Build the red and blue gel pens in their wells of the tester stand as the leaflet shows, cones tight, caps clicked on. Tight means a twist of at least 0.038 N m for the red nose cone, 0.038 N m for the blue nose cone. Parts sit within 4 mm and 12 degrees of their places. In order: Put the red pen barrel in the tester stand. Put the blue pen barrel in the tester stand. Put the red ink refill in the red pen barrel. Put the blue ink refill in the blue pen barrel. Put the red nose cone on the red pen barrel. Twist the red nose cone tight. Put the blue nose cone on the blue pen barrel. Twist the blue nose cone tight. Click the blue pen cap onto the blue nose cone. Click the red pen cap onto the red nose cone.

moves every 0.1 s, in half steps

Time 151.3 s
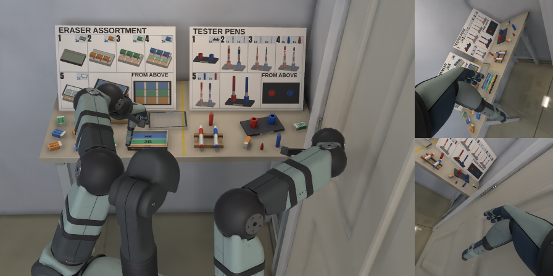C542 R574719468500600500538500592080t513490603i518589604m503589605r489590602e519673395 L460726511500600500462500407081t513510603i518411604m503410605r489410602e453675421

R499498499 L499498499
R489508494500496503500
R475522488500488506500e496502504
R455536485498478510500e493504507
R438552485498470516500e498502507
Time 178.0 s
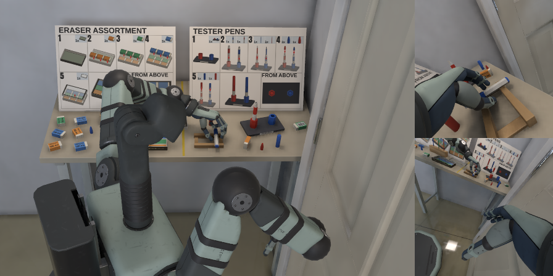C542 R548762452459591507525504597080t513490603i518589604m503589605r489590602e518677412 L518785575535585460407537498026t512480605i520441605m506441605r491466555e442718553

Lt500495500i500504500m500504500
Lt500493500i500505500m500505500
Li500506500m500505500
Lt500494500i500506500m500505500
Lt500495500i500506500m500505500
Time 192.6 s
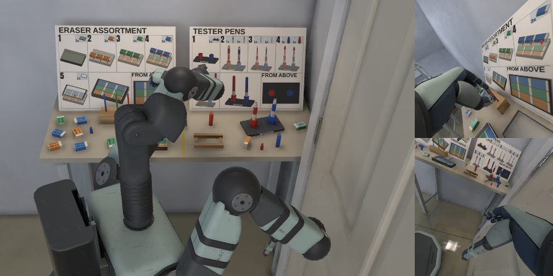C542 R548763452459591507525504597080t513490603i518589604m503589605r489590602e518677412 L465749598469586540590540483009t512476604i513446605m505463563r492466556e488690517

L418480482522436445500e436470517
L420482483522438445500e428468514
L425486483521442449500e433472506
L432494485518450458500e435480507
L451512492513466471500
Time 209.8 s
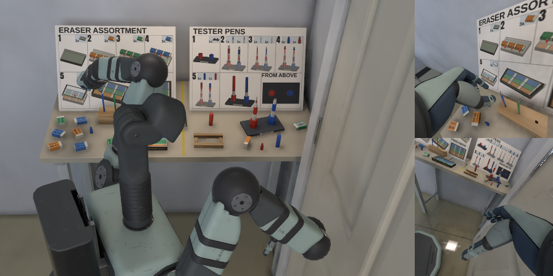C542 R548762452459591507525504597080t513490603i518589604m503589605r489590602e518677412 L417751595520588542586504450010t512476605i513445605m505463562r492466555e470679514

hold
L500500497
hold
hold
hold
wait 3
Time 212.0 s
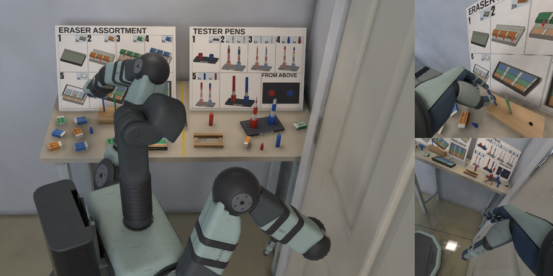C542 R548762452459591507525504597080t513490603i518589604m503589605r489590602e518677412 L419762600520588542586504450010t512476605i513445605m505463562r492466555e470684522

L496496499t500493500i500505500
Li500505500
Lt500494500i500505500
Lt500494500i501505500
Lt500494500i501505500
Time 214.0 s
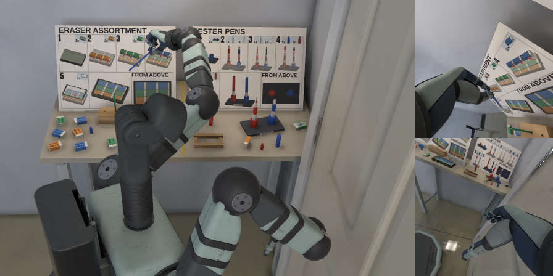C542 R548763452459591507525504597080t513490603i518589604m503589605r489590602e518677412 L465727617449585514545540420000t513468605i513452606m505463560r492466554e503705517

L618490472496524467500
L616492477495524466500e489464469
L618492478495524466500
L618494475496524467500
L618496472498524466500
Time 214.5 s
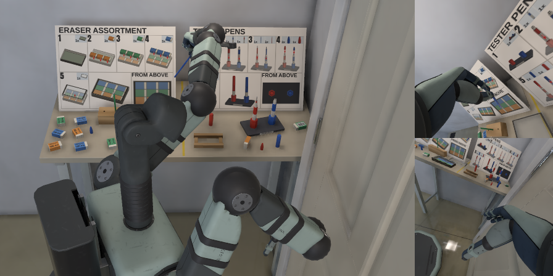C542 R548763452459591507525504597080t513490603i518589604m503589605r489590602e518677412 L499726610481596518536524410000t513468605i513452606m505463560r492466554e500695507

L618498472496524465500
L619500474495524466500
L621504472496524467500
L619504474496524467500
L616500477495526466500
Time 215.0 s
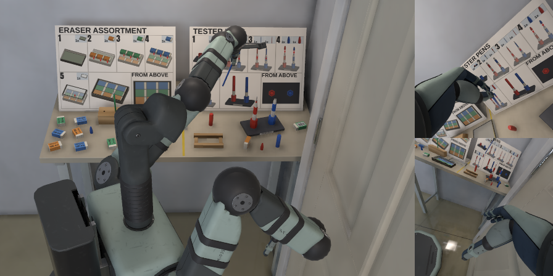C542 R548763452459591507525504597080t513490603i518589604m503589605r489590602e518677412 L533727604515598515520512403000t513468605i513452606m505463560r492466554e496691506

L614500477495524466500
L609502475496522467500
L601504478498520472500
L588504482498518474500
L570510486499516479500
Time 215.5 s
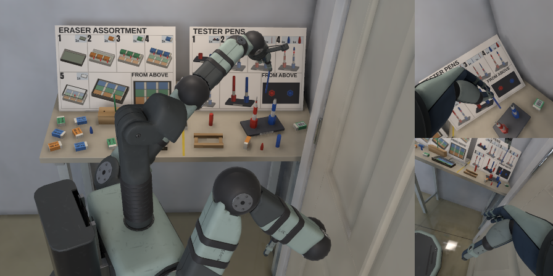C542 R548763452459591507525504597080t513490603i518589604m503589605r489590602e518677412 L561728598542591506503505400000t513468605i513452606m505463560r492466554e496693512

L551516490499512484500
L531516492499506490500
L513516496
hold
L497502497t499498499
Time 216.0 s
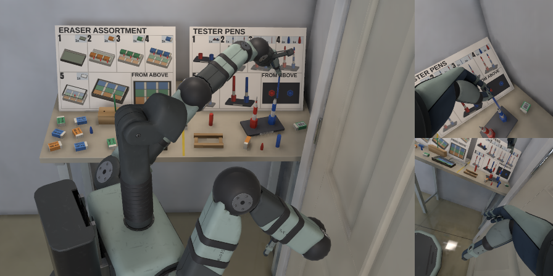C542 R548763452459591507525504597080t513490603i518589604m503589605r489590602e518677412 L567732597547588504500505400000t513468605i513452606m505463560r492466554e497696514

hold
L497498497
hold
hold
hold
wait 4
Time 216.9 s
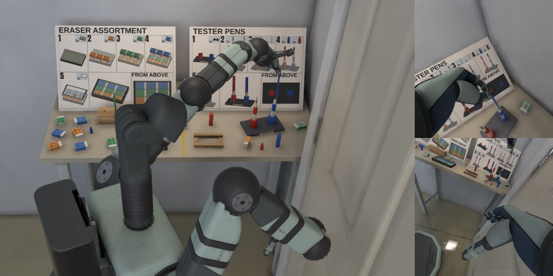C542 R548763452459591507525504597080t513490603i518589604m503589605r489590602e518677412 L567732597547588504500505400000t512468605i513452605m505463560r492466554e497696513

L499504501500502503500
L498508507497502506500
L499506504497500506500
hold
hold
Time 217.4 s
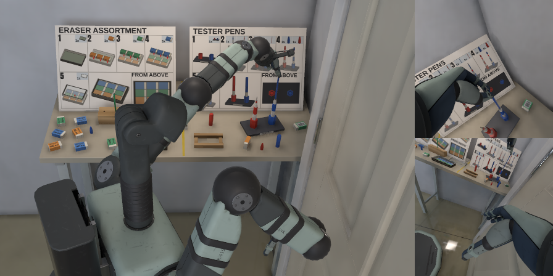C542 R548763452459591507525504597080t513490603i518589604m503589605r489590602e518677412 L567733598544590502499503400000t512468605i513452605m505463560r492466554e497698516

hold
hold
hold
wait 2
L499502499t501497500
L499506501499500499500
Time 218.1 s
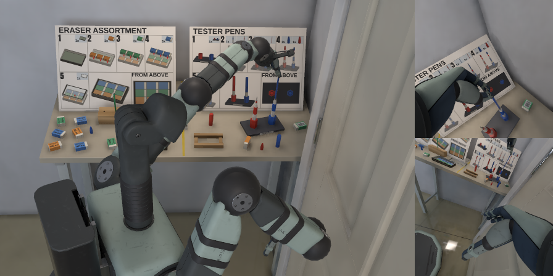C542 R548763452459591507525504597080t513490603i518589604m503589605r489590602e518677412 L567734598544590503499503400000t512468605i513452605m505463560r492466554e497698516

L499510501
L499508499
hold
L497502497
L497500497
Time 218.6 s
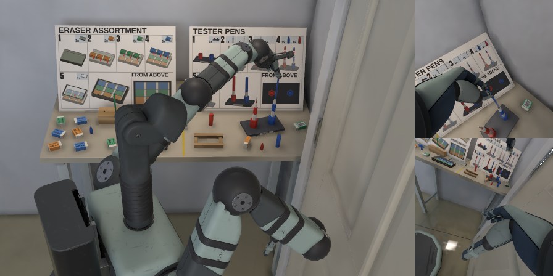C542 R548763452459591507525504597080t513490603i518589604m503589605r489590602e518677412 L567736599545589502499503400000t513467605i514453605m505463560r492466554e497698516

Li500501500
Lt500499499
hold
hold
hold
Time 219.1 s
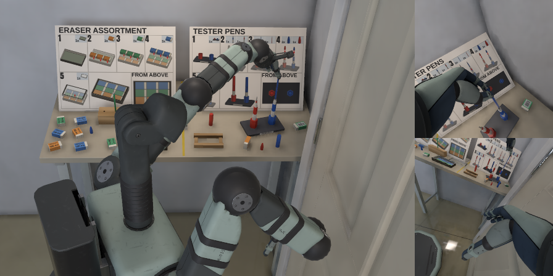C542 R548763452459591507525504597080t513490603i518589604m503589605r489590602e518677412 L567735599545589502499503400000t513468605i513452606m505463560r492466554e497698516

hold
hold
hold
hold
L499494499
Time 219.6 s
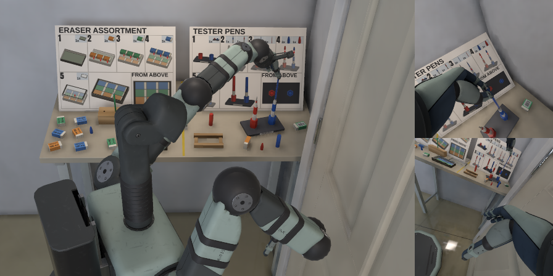C542 R548763452459591507525504597080t513490603i518589604m503589605r489590602e518677412 L567735599545589502499503400000t513468605i513452606m505463560r492466554e497698516

L499490499
L499490499
L499490499
hold
L499496496
hold
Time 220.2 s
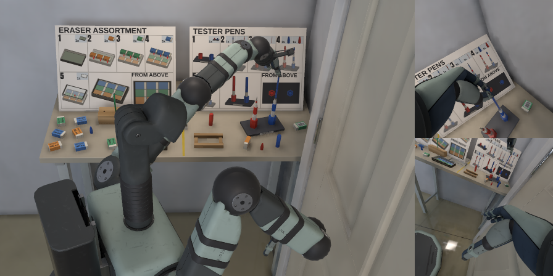C542 R548763452459591507525504597080t513490603i518589604m503589605r489590602e518677412 L567734599545589502499503400000t513468605i513452606m505463560r492466554e497698517

hold
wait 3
L497498497501500501500
L496500496504500501500
L497502497
L499502499
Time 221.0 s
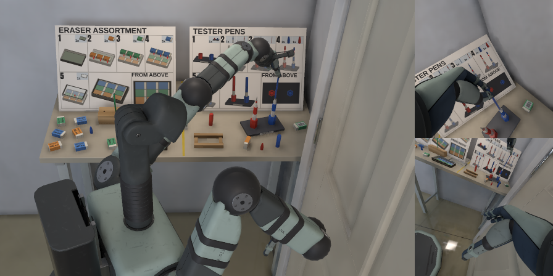C542 R548763452459591507525504597080t513490603i518589604m503589605r489590602e518677412 L567734599544590504499504400000t513468605i513452606m505463560r492466554e498698516

L499506499
L500508497
L500504497
hold
hold
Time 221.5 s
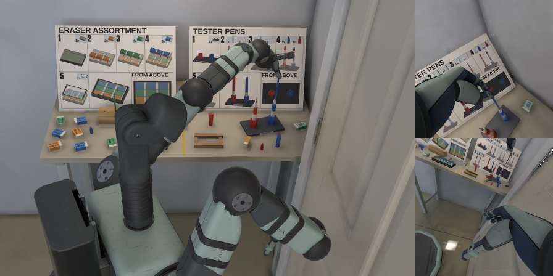C542 R548763452459591507525504597080t513490603i518589604m503589605r489590602e518677412 L567735599544590503499504400000t513468605i513452606m505463560r492466554e498698516

hold
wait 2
L497522497
L497548497e520516492
L497566497
L497572497
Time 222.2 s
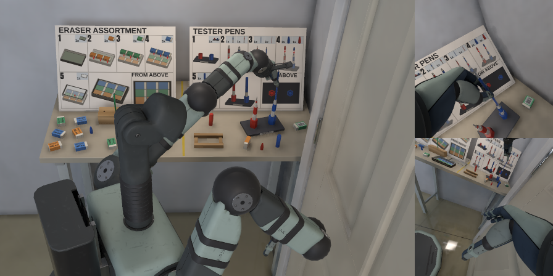C542 R548763452459591507525504597080t513490603i518589604m503589605r489590602e518677412 L567746599544590504499504400000t513467605i513452606m505463560r492466554e501700514

L497568497
L499554496
L499538496t500499500
L500524497
L499512499
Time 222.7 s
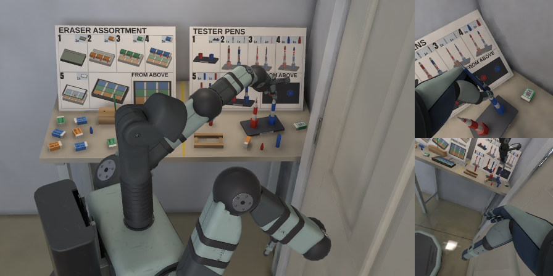C542 R548763452459591507525504597080t513490603i518589604m503589605r489590602e518677412 L567758598544590503499504400000t513466604i514454605m505463560r492466554e504704513

hold
hold
hold
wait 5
Lt500499500
L497498500t500501500i500499500
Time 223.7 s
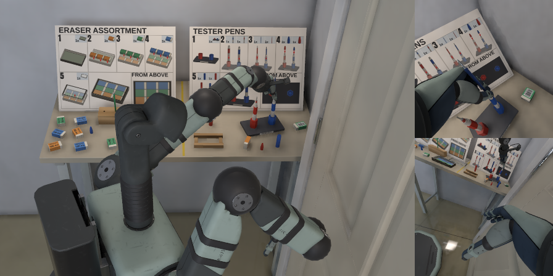C542 R548763452459591507525504597080t513490603i518589604m503589605r489590602e518677412 L567758598544590504499504400000t513466605i514454605m505463560r492466554e504704513

hold
Lt500502500i500498500
L497498497i500498500
Lt499506500i499495500
Lt499508499i499494500m500500501r500500501
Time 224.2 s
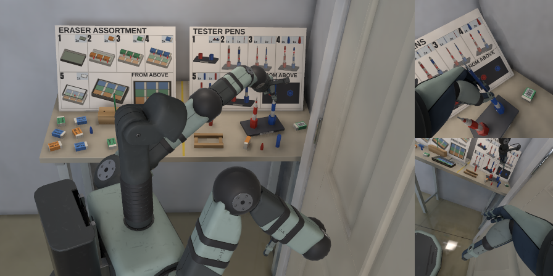C542 R548763452459591507525504597080t513490603i518589604m503589605r489590602e518677412 L567758598544590504499504400002t513471605i513450605m505463560r492466554e504704513

Lt499506500
Lt500503500m500500501r500500501
Lm500500501r500500501
hold
hold
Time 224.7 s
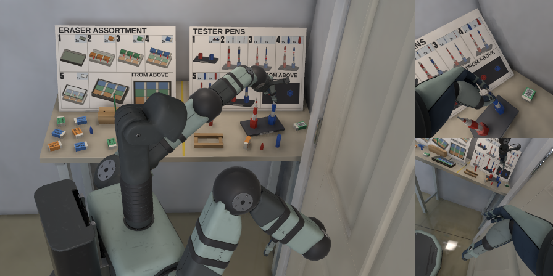C542 R548763452459591507525504597080t513490603i518589604m503589605r489590602e518677412 L567758598544590504499504400008t513476605i513446605m505463562r492466555e504704513

Lt500499500
hold
hold
L499480499
L497464500
L497458500
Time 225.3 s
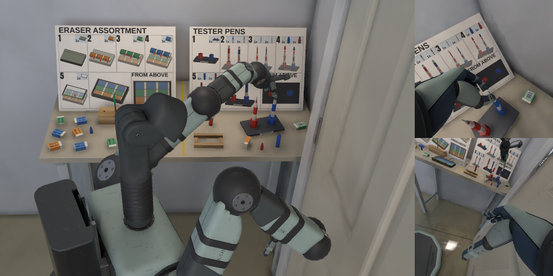C542 R548763452459591507525504597080t513490603i518589604m503589605r489590602e518677412 L567754599544590504499504400008t513475605i513446605m505463562r492466555e503703513

L499460499
L497470497
L497480497
L497488497
hold
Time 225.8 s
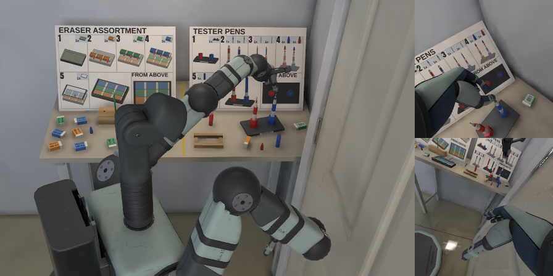C542 R548763452459591507525504597080t513490603i518589604m503589605r489590602e518677412 L567748599544590504499504400008t513475605i513446605m505463562r492466555e502701513

hold
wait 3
R499492499e503496500 L497490497e503498503
R499478499e503482500 L497476497e503484503
R499464499e504466501 L497462497e501470504
R497452497e501458499 L497450497e500462506
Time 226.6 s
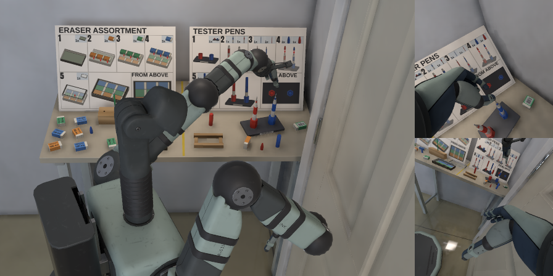C542 R548757452459591507525504597080t513490603i518589604m503589605r489590602e518673412 L567742599544590503499504400008t513475605i513446605m505463562r492466555e501697513

R499446499e499456496 L499446499e500460506
R499450499e501458499 L499450499e500462506
R500456497e504460501 L499454499e501462504
R500458497e506460500 L499458499e501462504
R499456499e506460500 L497458497e501462504
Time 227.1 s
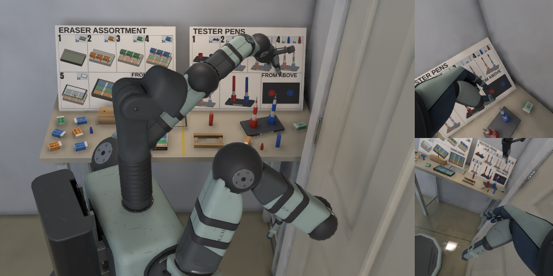C542 R548744452459591507525504597080t513490603i518589604m503589605r489590602e517661411 L567729599544590503499504400008t513475605i513446605m505463562r492466555e501685514

R499460499e504460501 L497458497e503464503
R497460497e504462501 L497456497e503464503
R497460497e506462503 L500460497e501464504
R499462499e507462502 L500462497e503464503
R499470499e513464504 L497470497e506466503
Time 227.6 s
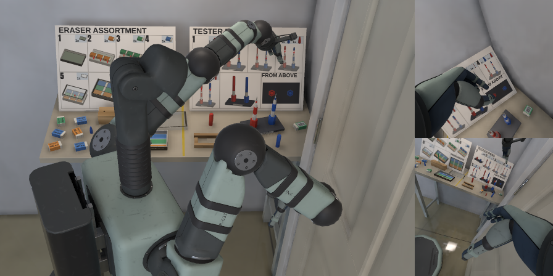C542 R548734452459591507525504597080t513490603i518589604m503589605r489590602e517650411 L567719599544590504499504400008t513475605i513446605m505463562r492466555e501674514

R499484499e511480506 L497484497e504480501
Le503498503
hold
hold
hold
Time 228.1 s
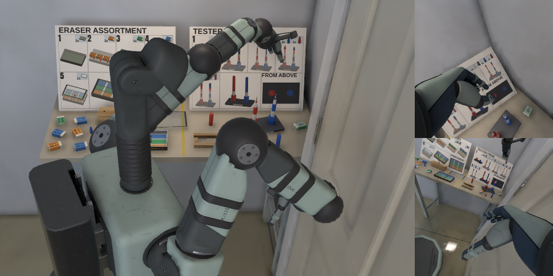C542 R548733452459591507525504597080t513490603i518589604m503589605r489590602e518647412 L567718599544590503499504400008t513475605i513446605m505463562r492466555e502671513

B501502499
B505509494
B511522486
L500502506499500499500 B517536479
B523546473
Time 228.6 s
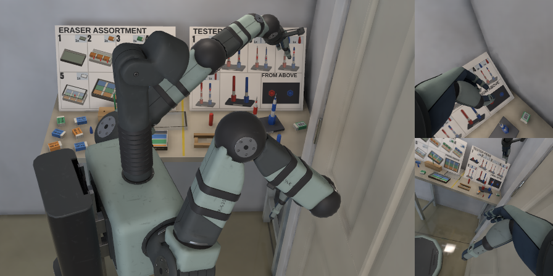C542 R549733459459591509529503596080t513490603i518589604m503589605r489590602e518647419 L575717604545589502494505400008t513475605i513446605m505463562r492466555e505671521

B526551469
B526551468
B524548471
B520540476
B515529482
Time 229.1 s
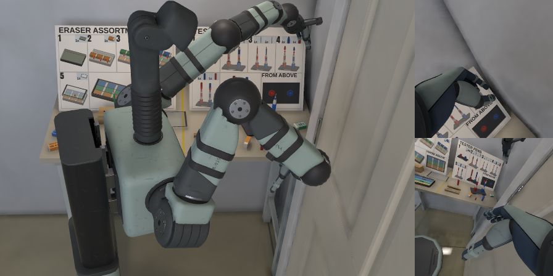C542 R553733478460591513539504592080t513490603i518589604m503589605r489590602e517647441 L594718621545589496484504401008t513475605i513446605m505463562r492466555e516671544

B508515490
L496494490
hold
hold
hold
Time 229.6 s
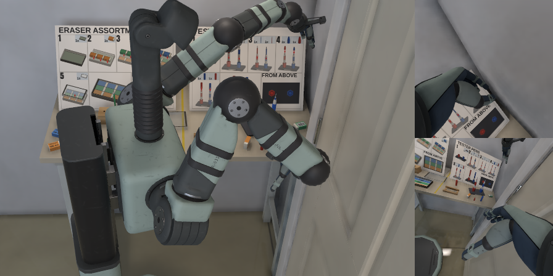C542 R554732478460591514540503591080t513490603i518589604m503589605r489590602e517647444 L596717620545589496483505402008t513475605i513446605m505463562r492466555e518670547

hold
hold
hold
hold
hold
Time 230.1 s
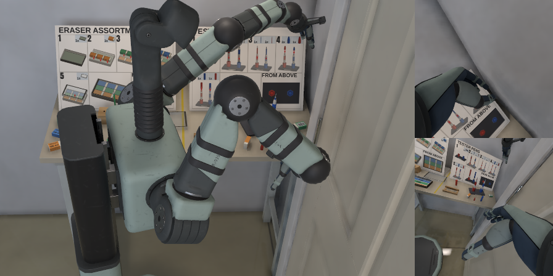C542 R554733479460591514540504592080t513490603i518589604m503589605r489590602e517647445 L596718621545589496483504402008t513475605i513446605m505463562r492466555e518671547

hold
Lt500502500i500498500m500500501
Lt500510502i500488502m499499512
Lt500522502i502478502m498489530
Lt500530499i504472500m499465539
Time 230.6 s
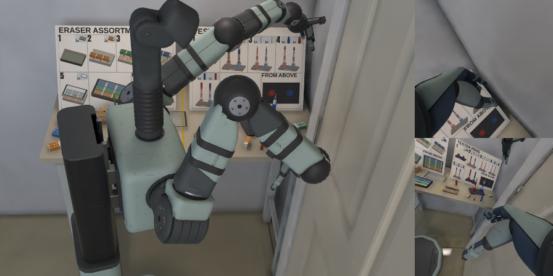C542 R554733479460591514540504592080t513490603i518589604m503589605r489590602e518647445 L596718621545589496483504402034t513490607i514429608m504458585r492466555e518671547

Lt500525496i504478497m500454528
Li505486497m502460512
Lt500507498m502477501
hold
Li501500500
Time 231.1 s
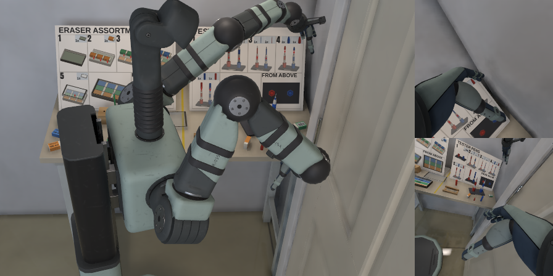C542 R554733479460591514540504592080t513490603i518589604m503589605r489590602e517647445 L596718621545589496483504402081t513511603i519411604m506411605r492466555e518671547

hold
Le497500508
Le488492514
Le483488519
Le483490522
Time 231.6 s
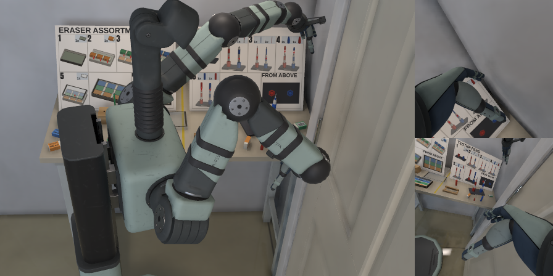C542 R554733479460591514540504592080t513490603i518589604m503589605r489590602e517647445 L596718621545589496483504402081t513511603i520411604m506410605r492466555e515669549

Le484494524
Le484498527
Le485502528
Le488504528
Le491506528
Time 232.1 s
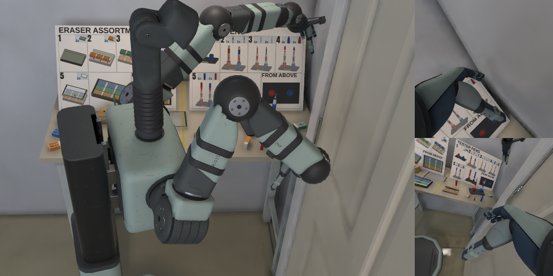C542 R554733479460591514540504592080t513490603i518589604m503589605r489590602e517647445 L596718621545589496483504402081t513511603i520411604m506410605r492466555e510667556

Le492510530
L496500496t500494501i500504501m500503500e494510525
L485514481503498503500t500490501i500507501m500506500
L470528463504494504500t500488501i500509501m500509501
L450540443507492507500t500489500i500510500m500510500
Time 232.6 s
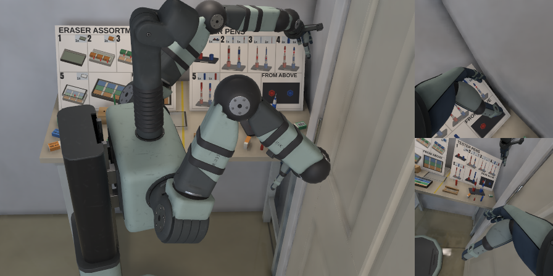C542 R554733479460591513540504592080t513490603i518589604m503589605r489590602e518647445 L592722616543590499486506401068t513499605i520420606m506418605r492466555e506665559

L435552430508490509500t500489500i500510500m500511500
L428562422511488509500t500489500i500510500m500511500
L426568421510488510500t500489500i500510500m500511500
L425574419510488510500t500489500i500511500m500511500
L421576415511488512500t500490500i500511500m500511500
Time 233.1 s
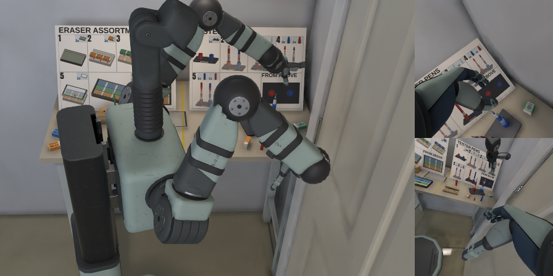C542 R554733479460591514540504592080t513490603i518589604m503589605r489590602e518647445 L572741596535593512495514401035t513483605i520437606m506435605r492466555e503657549

L422574414510488513500t500497500i500505500
L428574414508488514500t500497500i500505500m500505500
L439576414504490518500t500498499i500503499m500501499
L453578417501492524500t501487497i500508498m500506498r500500499
L479576429495496530500t500499500i500501500m500502500r500500501e551548473
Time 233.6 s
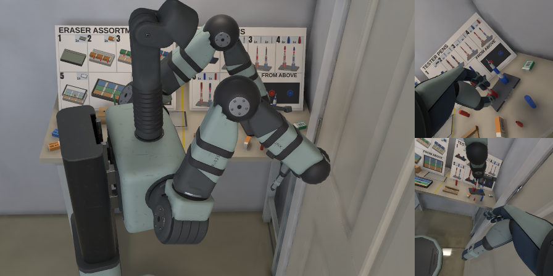C542 R554733479460591514540504592080t513490603i518589604m503589605r489590602e518647445 L556761574517597519500519402016t513473603i520446604m506444604r492466555e513662534

L502572442488500534500t500495499i500503500m500503500r500500499
L506566463490502527500t499505501i500497501m500499501r500500501
L503558480493502515500
L499542490
L497526497499500501500
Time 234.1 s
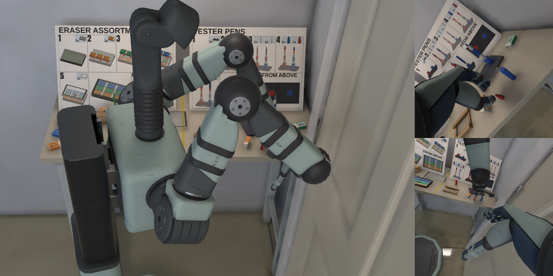C542 R554733479460591514540504592080t513490603i518589604m503589605r489590602e518647445 L557777566501599512497512401021t512477604i520444605m506444605r492466556e523673532

L497512500
hold
hold
hold
hold
hold
L499498501
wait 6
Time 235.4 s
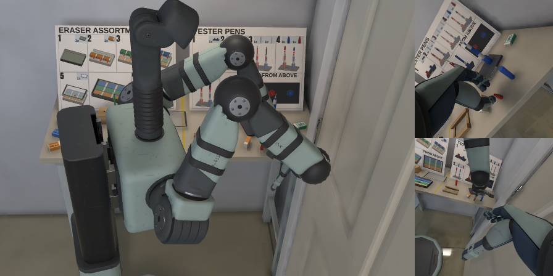C542 R554733479460591514540504592080t513490603i518589604m503589605r489590602e518647445 L557778566500599512497512401022t512478604i520443605m506443605r492466556e524675532

L499516499
L497530497
L497536497
L499532499
L500524500
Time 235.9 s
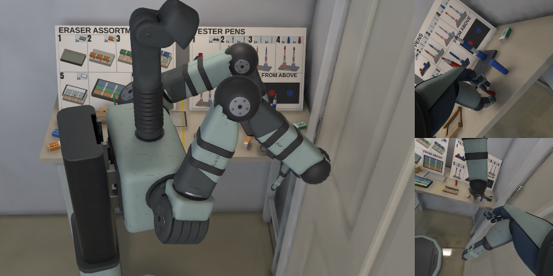C542 R554733479460591514540504592080t513490603i518589604m503589605r489590602e518647445 L557785566500599512497512401022t512478604i520443605m506443605r492466556e527680532

L499516501
L497508500
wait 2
Lt500501501
Lt500500501i500502500m500501500
Lt500496500i500505500m500505500
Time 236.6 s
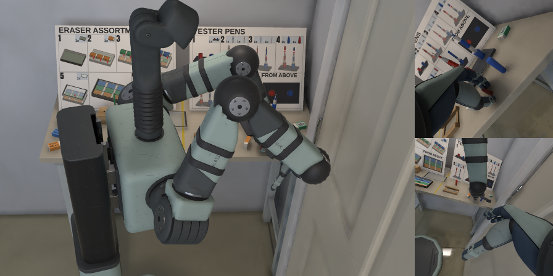C542 R554733479460591514540504592080t513490603i518589604m503589605r489590602e518647445 L557787566501599512497512401020t512477605i520444606m506444605r492466556e528682532

Lt500495500i500506500
Lt500495500i500506500m500505500
Lt500496500i500506500m500505500
Lt500496500i500506500m500505500
Lt500495500i500506500m500505500
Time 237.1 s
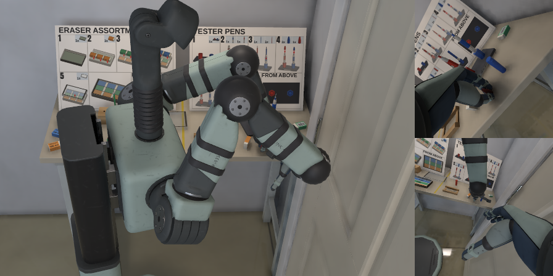C542 R554733479460591514540504592080t513490603i518589604m503589605r489590602e518647445 L557787566500599512497512401006t512471605i520453606m506452605r492466556e528682532

Lt500499500i500506499m500505500
Lt500497499i499503499m500501499r500500499
Lt501492497i499503498m499503498r500500498
Lt501491497r500500497
Lt501491498i499504499m500504499
